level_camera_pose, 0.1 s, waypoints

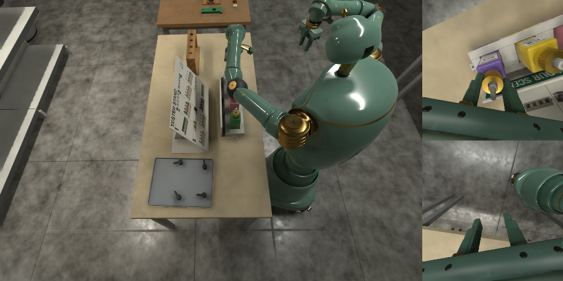R 462 849 983, 0 100 0, 41 0 -91, 40. L 90 924 921, 0 100 0, -56 0 -83, 34. Base. Camera 1071, -3 89 45, 100 3 0
R616712496500600500541500409040 L523731480500600500444500417034 B500500500

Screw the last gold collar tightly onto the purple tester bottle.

R615712496500600500541500409040 L523731480500600500416500446030 B501500500
